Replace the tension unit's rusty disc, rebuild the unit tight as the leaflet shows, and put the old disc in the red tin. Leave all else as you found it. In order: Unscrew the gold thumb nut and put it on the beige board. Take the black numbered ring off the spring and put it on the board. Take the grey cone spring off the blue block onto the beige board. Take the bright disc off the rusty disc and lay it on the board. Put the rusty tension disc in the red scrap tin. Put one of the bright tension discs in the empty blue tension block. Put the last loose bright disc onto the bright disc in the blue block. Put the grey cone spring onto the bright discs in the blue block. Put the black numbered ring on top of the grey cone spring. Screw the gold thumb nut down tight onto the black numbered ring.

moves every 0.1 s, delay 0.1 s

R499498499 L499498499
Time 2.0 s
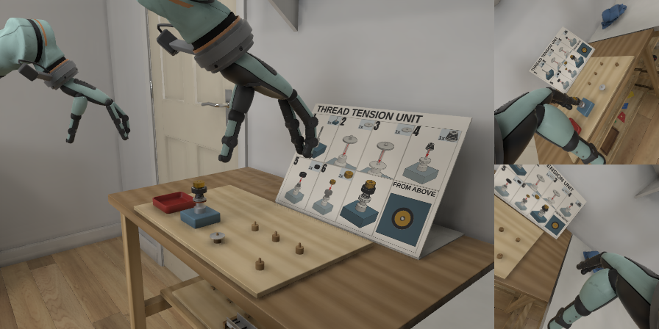C514 R504526366499600500594501534081t513490603i518589604m503589605e493476283 L426534442499600499406498465081t513510603i518411604m503411605e334515435

R499495498e498494501 L499495498e498495501
R499489498e493482500 L499489498e497484500
R498481498e489472500 L498482498e496475500
R497475498501500499500e487468500 L498476498501500499500e497472501
R498476498e489471501 L499476498e498474501
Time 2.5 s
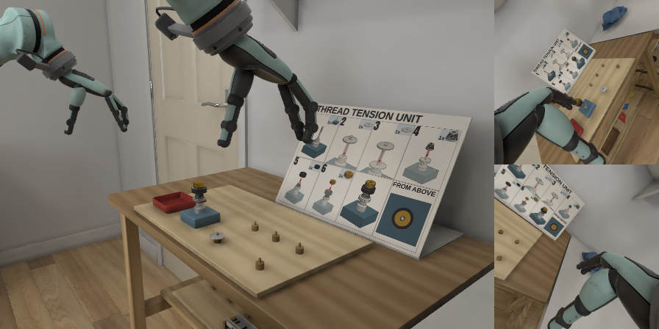C514 R504520366499600500594501534081t513490603i518589604m503589605e490468283 L425528442499600499406499465081t513510603i518411604m503411605e333509435

R500479498e491475502 L499479499500500500500e499475501
R501480499e492476502 L500480499e499475501
R500480499e492476502 L500479499e499474501
R500479499500500500500e491475502 L500478499e499473501
R499482498e493478502 L499481498e499477501
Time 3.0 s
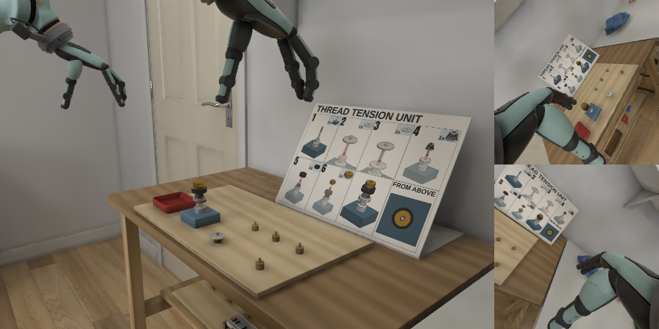C514 R504508366500600501594500534081t513490603i518589604m503589605e485453283 L425516442499600499406499465081t513510603i518411604m503411605e332494435

R499481498e493478502 L499481498e499478501
R500481499e493477503 L500480499e500477501
R500483499e493478503 L500482499e500477501
R500487499e494480503 L500486499500500500500e500479501
R501493499500500501500e496487503 L500493499
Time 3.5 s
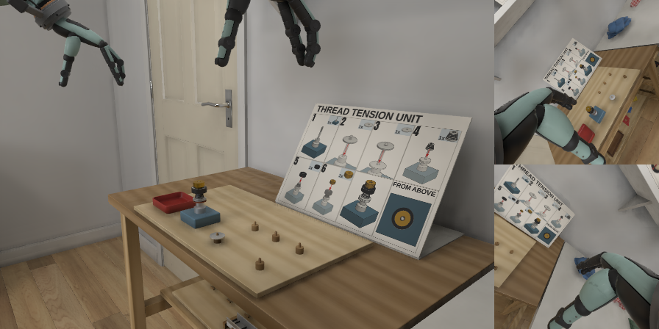C514 R504499366500600500594500534081t513490603i518589604m503589605e481439284 L426507442499600499406499465081t513510603i518411604m503411605e331480435

R500498498 L500497499500500500500
hold
hold
hold
hold
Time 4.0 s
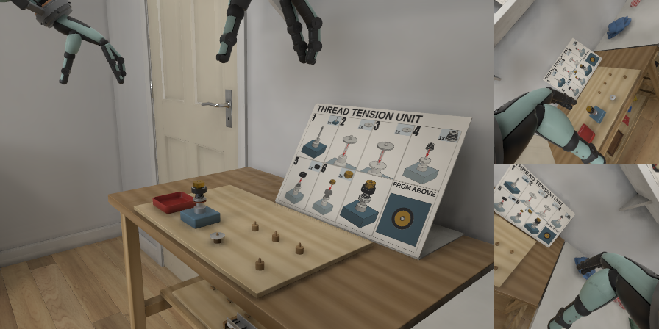C514 R504499366499600500594501534081t513490603i518589604m503589605e480436284 L426506442499600499406498465081t513510603i518411604m503411605e331477435

B506504500
B518511500
B530518500
B539523500
B542525499
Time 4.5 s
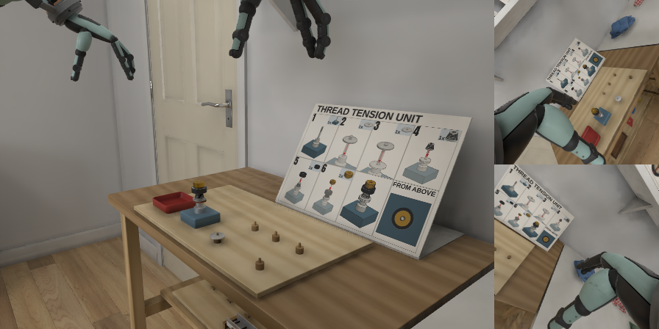C514 R509497373499600501594500534081t513490603i518589604m503589605e485436291 L431505449499600500406499465081t513510603i518411604m503411605e337477442

B538523499
B529518500
R493493491 B516510500
hold
hold
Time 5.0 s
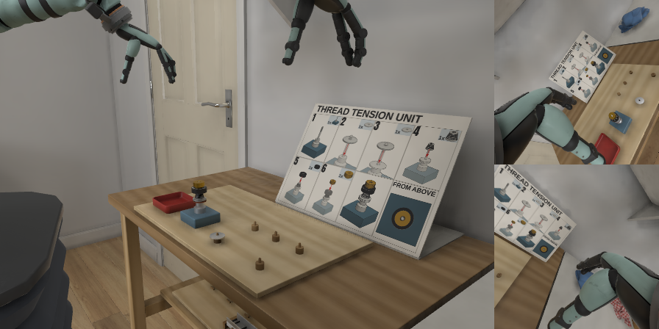C514 R523499390498600500594502534081t513490603i518589604m503589605e498436306 L445507467498600499406498465081t513510603i518411604m503411605e349478458

hold
hold
hold
hold
hold
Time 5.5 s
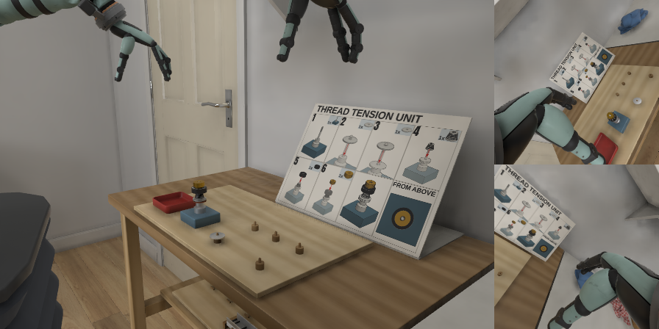C514 R522499389498600500594501534081t513490603i518589604m503589605e498436307 L444506465499600499406498465081t513510603i518411604m503411605e349477458

L497496495
hold
hold
hold
Li501500500
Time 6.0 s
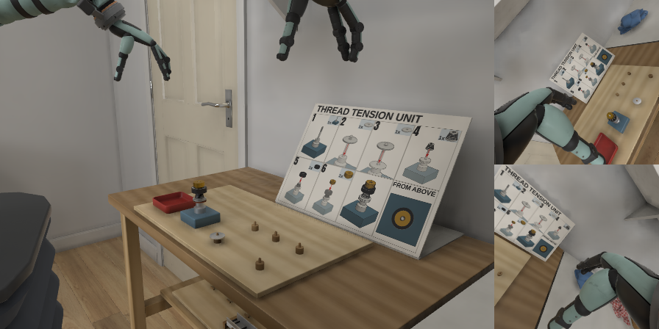C514 R522498388499600500594501534081t513490603i518589604m503589605e498436307 L444506464499600499406499465081t513510603i518411604m503411605e349477458

Lm501500500
Li502500500m502500500
hold
hold
hold
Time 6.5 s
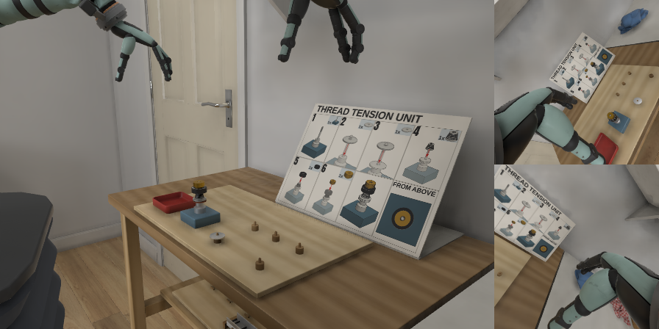C514 R522498388499600500594501534081t513490603i518589604m503589605e498436307 L444506465499600499406498465081t513510603i520411604m505411605e349477458

hold
hold
L499499500
L498502500502503502500
L496506502504507505500e503505502
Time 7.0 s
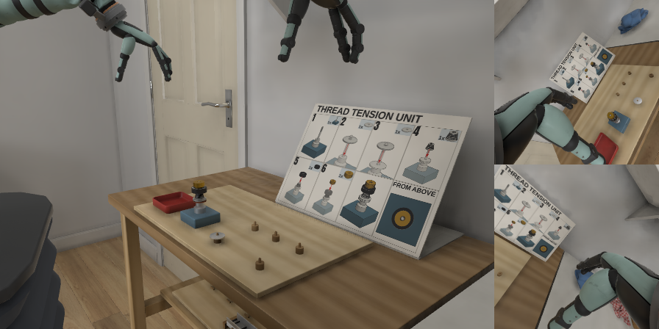C514 R522498388499600500594501534081t513490603i518589604m503589605e498436307 L444507465498600499406498466081t513510603i520411604m505411605e349478458

L494511505506511508500e505509503
Re500501501 L492516508507516511500e507513503
L492521509508521513500e509517504
L492525509510527515500e513518505
L492528509510534518500e516519506
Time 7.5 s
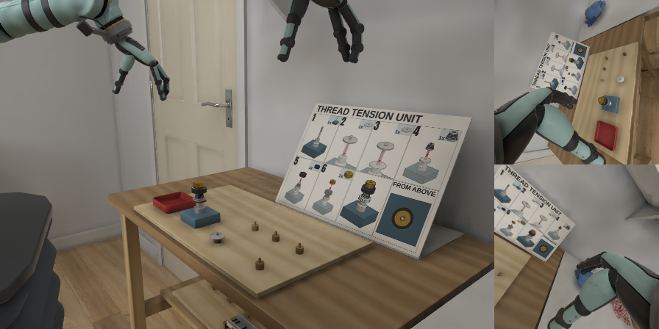C514 R522498388499600500594501534081t513490603i518589604m503589605e498436307 L440516470481597516402482495081t513510603i520411604m505411605e352483460

L494530508509540519500e519522506
L498530506509547519500e524522506
L502531504507554520500e528521507
L508530503506559519500e531519507
L514528501504563518500e537516507
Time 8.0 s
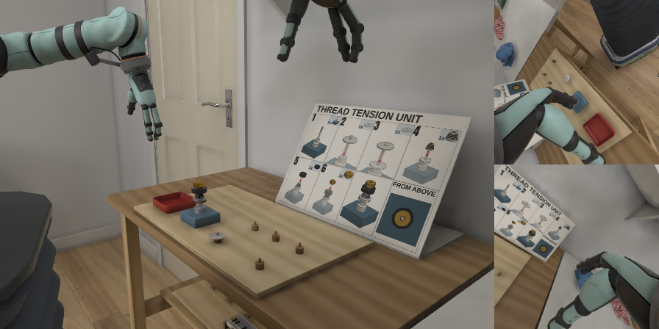C514 R522498388499600500594501534081t513490603i518589604m503589605e498436307 L440534475479583552445446564081t513510603i520411604m505411605e364495463

L519525498501567518500e539514506
L523521496499569518500
L526517494498570518500
L527513492496568518500e542503502
L527510491495565518500e540498501
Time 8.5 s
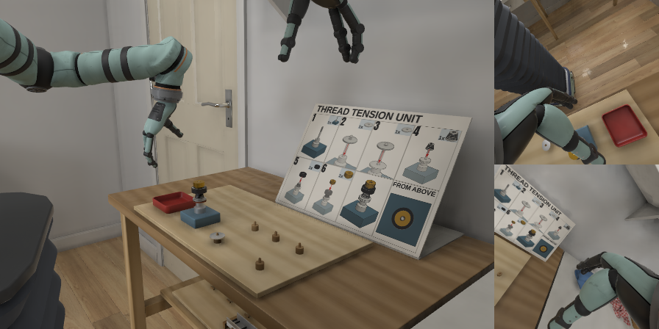C514 R522498388499600500594501534081t513490603i518589604m503589605e498436307 L453548473524584549563448558081t513510603i520411604m505411605e386502466

L525506492494562519500e538496500
L522502493494556519500e534494499
L519499495495550519500e531493498
L516496496495543518500e527493497
L512495497496535516500e522493497
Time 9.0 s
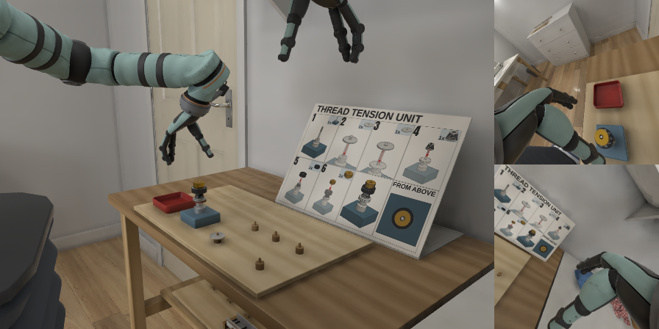C514 R522498388499600500594501534081t513490603i518589604m503589605e498436307 L465551469520598508593483467081t513510603i520411604m505411605e406499466

L509495498498527513500e518494497
L506495498498519510500
L503496499499511506500
L501497499500505502500
hold
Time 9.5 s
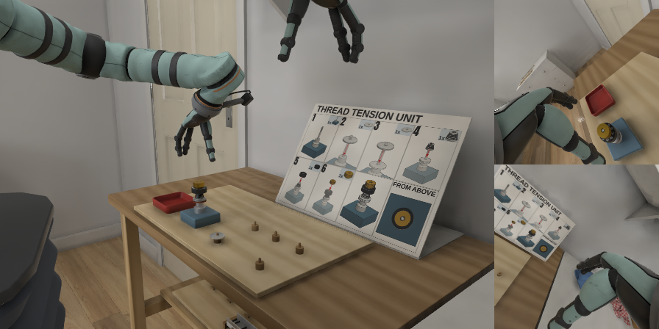C514 R522498388499600500594501534081t513490603i518589604m503589605e498436307 L468549469501600499575498434081t513510603i520411604m505411605e415496465

L499498499
hold
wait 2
L499497498
L499496498
L499497498
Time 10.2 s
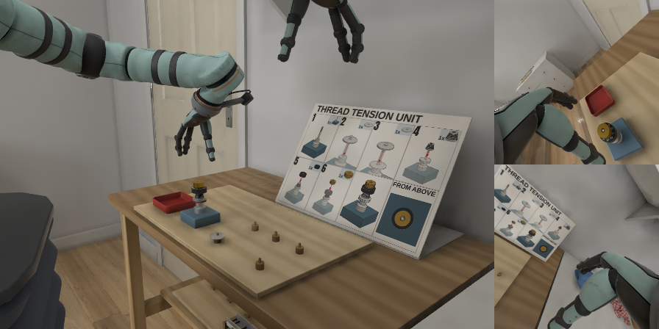C514 R522498388499600500594501534081t513490603i518589604m503589605e498436307 L468549469502600499575498434081t513510603i520411604m505411605e415496465

hold
hold
L500500499i500501501
L501510499500503500500t500494501i500509501m500506500
L502520500500507500500t500489501i500514501m500512500e500522493
L502526501500508500500t500489501m500512500e499523492
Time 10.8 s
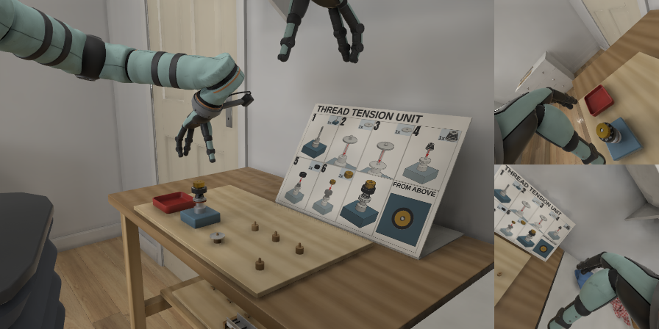C514 R522498388499600500594501534081t513490603i518589604m503589605e498436307 L469551469501600499574498432081t513509604i520413605m505412605e415498464

L501527500501508500500t500488500i500510499m500512500e498523492
L500521499501508499500t500488500i500511500m500512500e497518494
L500513499500507499500t500488500i500511500m500512500
L499505498500505500500t500494500i500505500m500507500
Lt500496500i500504500m500505500
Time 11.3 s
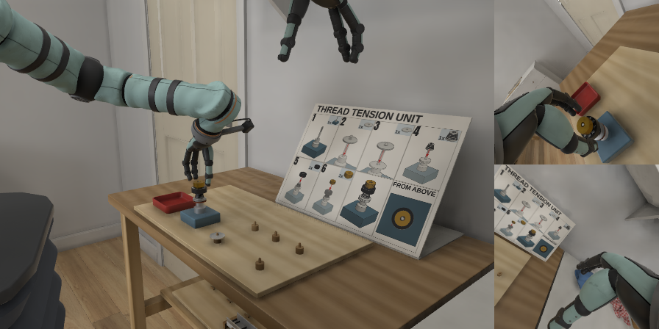C514 R522498388499600500594501534081t513490603i518589604m503589605e498436307 L470564470501600498563498422047t513491605i520433605m505431605e413508461

Lt500497500m500503500
Lt500497500
Lt500496500i500503500m500503500
Lt500499500
Lt500495500i500505500m500505500
Li500505500m500505500
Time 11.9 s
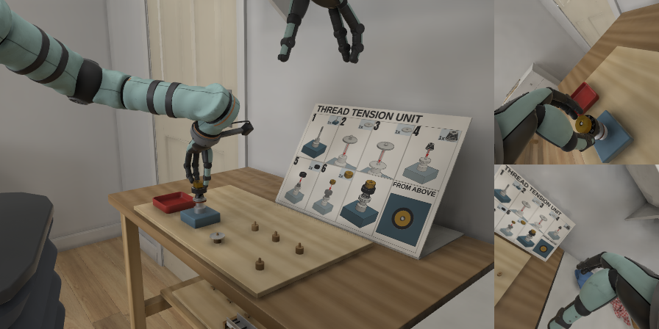C514 R522498388499600500594501534081t513490603i518589604m503589605e498436307 L469565470501600499561498421035t513485605i520438605m505438605e413509461

Lt500495500i500505500m500505500
Lt500495500i500505500m500505500
Lt500495500i500501500m500501500
Lt500495500
Lt500495500
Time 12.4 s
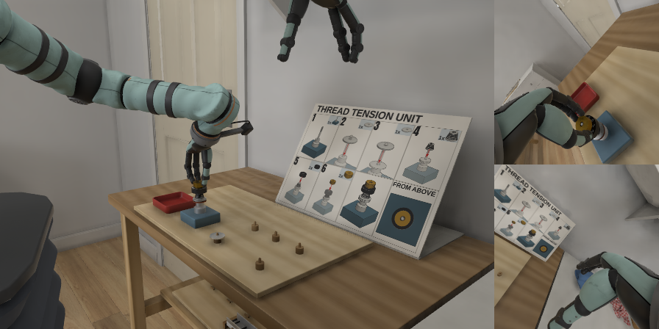C514 R522498388499600500594501534081t513490603i518589604m503589605e498436307 L469565470501600499561498421023t513479605i520443606m505443606e412509461

L500498498500497500500t500498499i500503499m500502499
L500498499500484499500t500494498i499506499m500506498
L500499499500470499500t501490497i499509498m500508497
L500498499500462500500t501488496m500509497
L500497498500458500500
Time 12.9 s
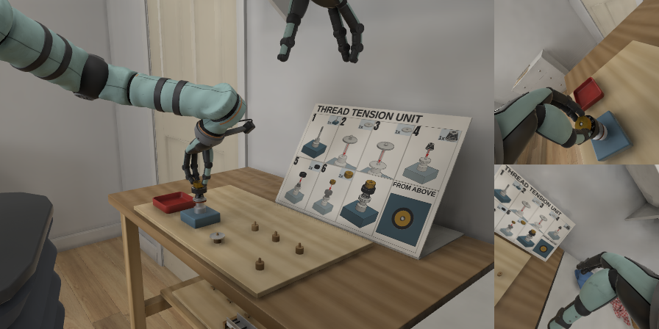C514 R522498388499600500594501534081t513490603i518589604m503589605e498436307 L469565470502600499579498438020t512476604i520445605m506443605e417506461

L500498498500455500500
L499497498499452500500t502489497
L499497498499450500500t503489497
L500498499500448500500
L500497499500447499500
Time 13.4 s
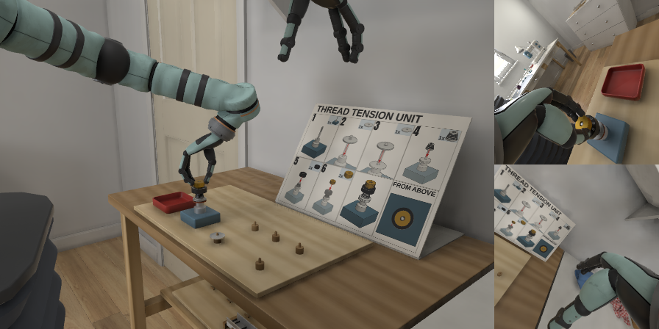C514 R522498388499600500594501534081t513490603i518589604m503589605e498436307 L470565469502600500597498523019t513476604i520445605m506443605e427498459

L499497499500448499500
L499498499500448500500
L499498499500449500500t500491498i499506498m499506498
L499498499500450499500t500489497i499507498m499507498
L499498499500450499500
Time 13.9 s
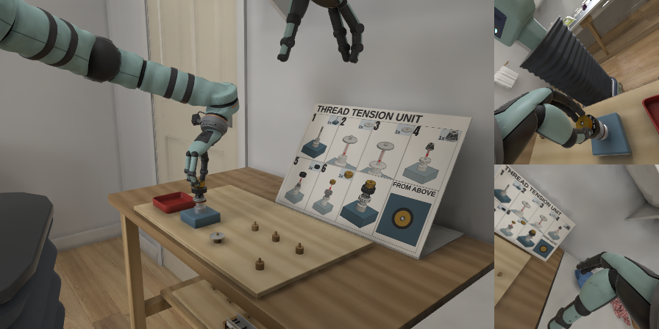C514 R522498388499600500594501534081t513490603i518589604m503589605e498436307 L471565470500600502532498595019t514476604i521445605m506444605e418497463

L499498499500450499500i498507498
L499498499500449499500
L499498498500449499500
L499498498501452499500
L499498499501458500500
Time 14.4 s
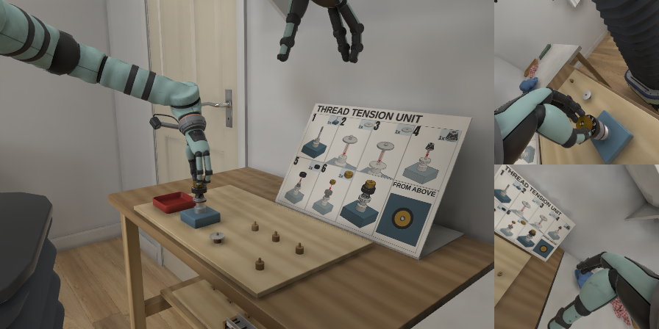C514 R522498388499600500594501534081t513490603i518589604m503589605e498436307 L471565470498600502439497579019t514476604i520445605m505445605e395493469

L499499499500465500500
L499499498500472499500
L499498498500475499500
L499499499500477500500
L499499499500478500500
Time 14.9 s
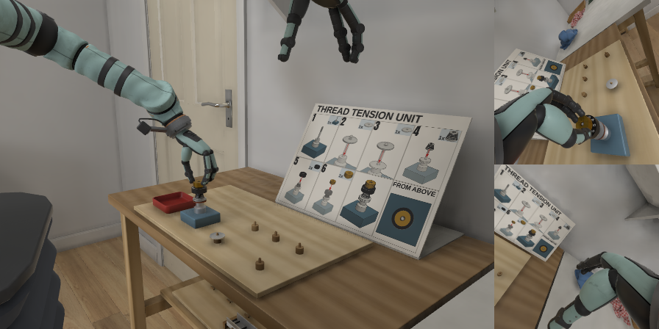C514 R522498388499600500594501534081t513490603i518589604m503589605e498436307 L470564471497600501403497525019t513476604i520445605m505445605e387483470

L499498498500477500500
L499499498500477500500
L499499498500477500500
L499499499500477500500
L499499499501476499500
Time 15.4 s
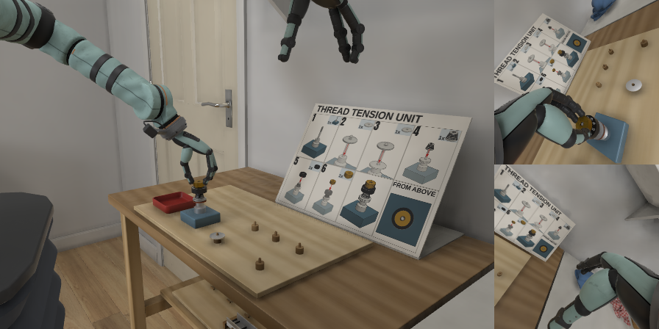C514 R522498388499600500594501534081t513490603i518589604m503589605e498436307 L470564471496600499402496482019t512476604i520445605m505444605e385481470

L499499499501475500500
L499499499500471500500
L499499499500467500500
L500499499500462500500
L500499499500458500500
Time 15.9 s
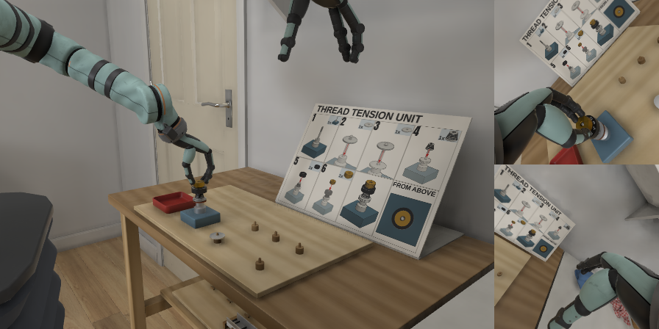C514 R522498388499600500594501534081t513490603i518589604m503589605e498436307 L469564471498600497424497435019t512476604i520445605m505445605e386488469

L499499498500456500500
L499499498500455500500
L500500499500455501500
L500499498500458501500
L499499498501475501500
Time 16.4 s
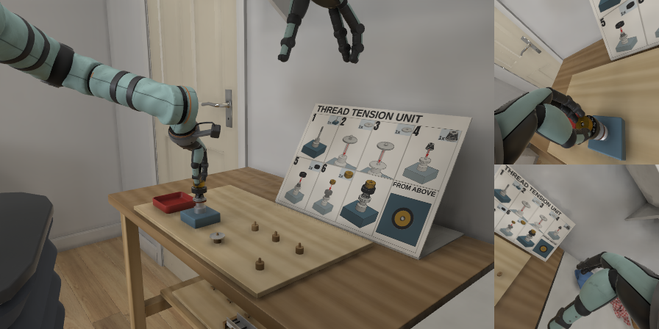C514 R522498388499600500594501534081t513490603i518589604m503589605e498436307 L469564471502600496498496400018t512476604i520445605m505445605e398501466

L499499498500492501500
hold
hold
Lt502491498i499505499m500504498
L499500498501502500500t501497500i500502500m500501500
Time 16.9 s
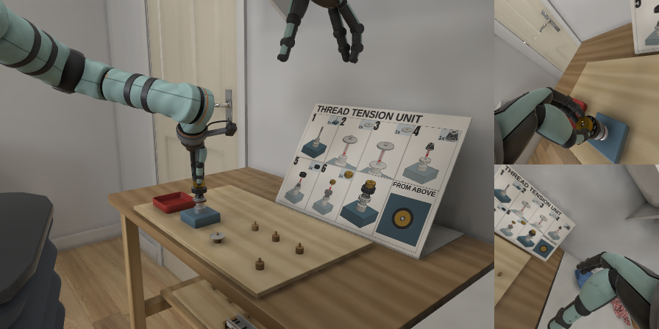C514 R522498388499600500594501534081t513490603i518589604m503589605e498436307 L469564470503600496521496402018t512476604i520445605m505445605e403503465

L499499498501503500500t500501500i500499500m500499500
L499499498500507500500t500501500i500499500m500499500
L499499499500525500500t499502500i500498500m500498500e485491505
L499499499500542500500t500503500i500498500m500498500
L499499499499550500500t500506500i500495500m500494500
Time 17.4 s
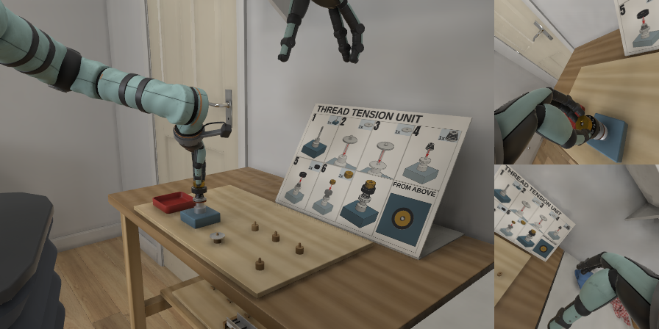C514 R522498388499600500594501534081t513490603i518589604m503589605e498436307 L469564470502600496501496400022t512478604i520443606m505443605e399502466

L499498499499552500500t500506500i500495500
L499497499500552500500
L500497499500551499500
L500498498499547499500m501500500
L500498499499543500500
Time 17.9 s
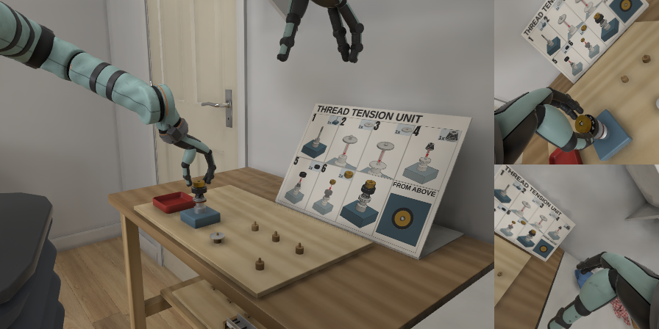C514 R522498388499600500594501534081t513490603i518589604m503589605e498436307 L470565471496600497418495443034t512484604i520437606m505437605e385489469

L500498500499537499500
L500497500499531499500
L500497500500528499500
L500497500500528499500
L500498499499532500500
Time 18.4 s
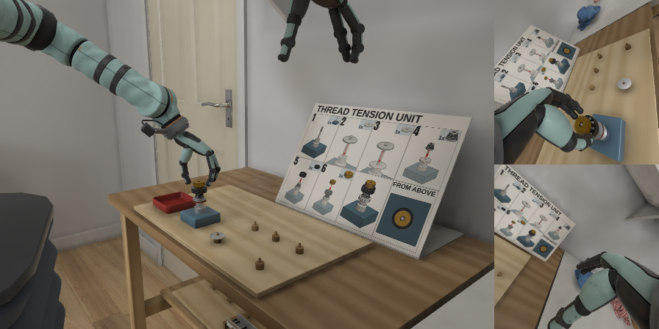C514 R522498388499600500594501534081t513490603i518589604m503589605e498436307 L470565471495600499400495507035t512484604i520437606m506437605e387481470

L500498498499537500500
L500497498499543500500
L500498498499548500500e527522496
L500498498500551500500
L500498498500551500500
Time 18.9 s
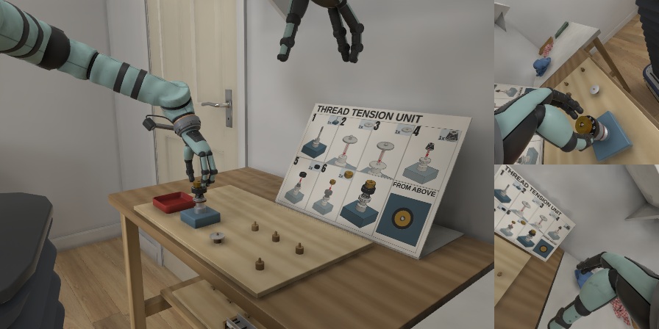C514 R522498388499600500594501534081t513490603i518589604m503589605e498436307 L471565470496600501433496574035t512484604i520437606m506437605e394492469

L499498498500551500500
L499498498501551501500
L499498499501551501500
L499498499501552501500
L500498499502552501500
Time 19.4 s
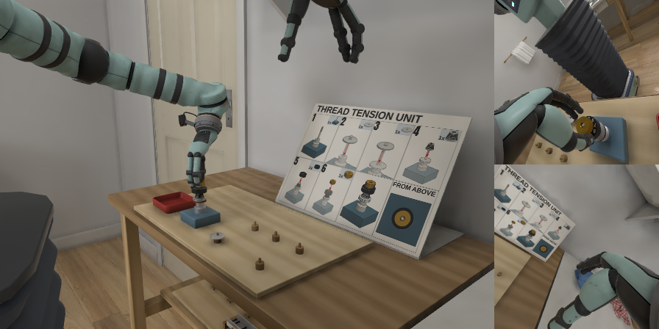C514 R522498388499600500594501534081t513490603i518589604m503589605e498436307 L470565469500600502524498597035t512484604i520437606m506437605e415499464

L500498499502551501500e526497490
L499498499501551501500
L499497500501551501500
L499498499502551501500
L499498499502551500500
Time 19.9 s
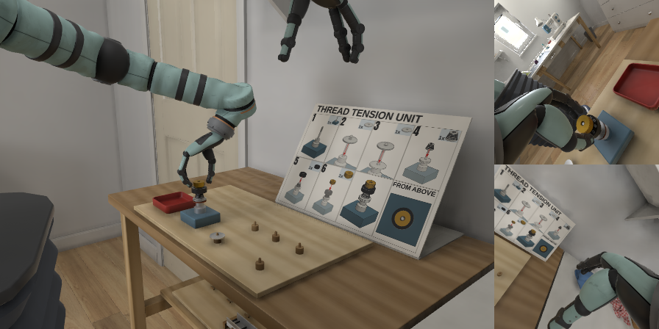C514 R522498388499600500594501534081t513490603i518589604m503589605e498436307 L470565469502600501594497533035t512484604i520437606m506437605e426499460

L499498499501551500500e490505503
L499499499501551501500
L500499499500550501500
L500498499500547500500
L499498499501529500500
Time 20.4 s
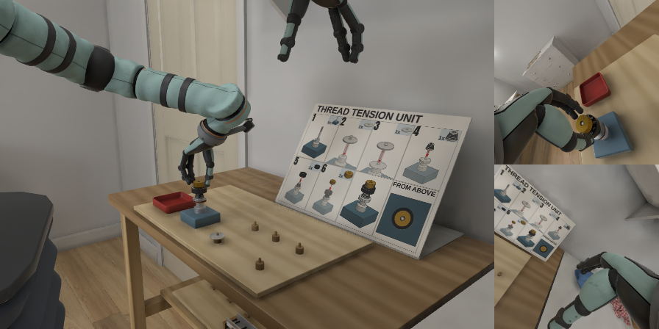C514 R522498388499600500594501534081t513490603i518589604m503589605e498436307 L469565469502600499579498439035t512484604i520437606m506437605e417503462

hold
hold
hold
hold
Lt501497500i500504500m500503500
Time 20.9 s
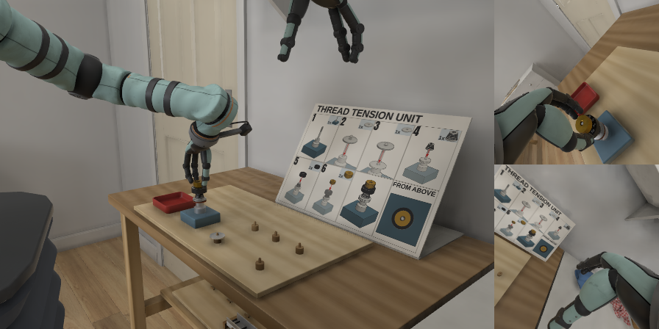C514 R522498388499600500594501534081t513490603i518589604m503589605e498436307 L469565470501600499561499421035t512484604i520437606m506437605e413506462

Lt501495500i500506500m500505500
Li500506500m500505500
Lt500496500i500506500m500505500
Lt500496500i500506500m500505500
Li500507500m500506500
